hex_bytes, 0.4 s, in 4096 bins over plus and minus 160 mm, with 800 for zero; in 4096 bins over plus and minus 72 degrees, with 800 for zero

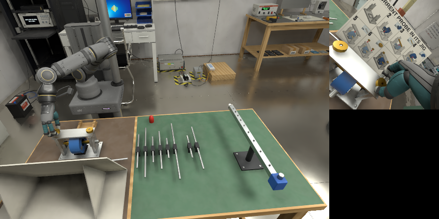R -447 501 542, 1 100 0, 4 0 -100, 20, tips 13 22 104, 19 54 105, 3 55 105. Base. Camera 637, -1 60 80, 100 2 0

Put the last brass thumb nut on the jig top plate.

7F58137FE8047FEC64EE9800800800800800800800800800800800800
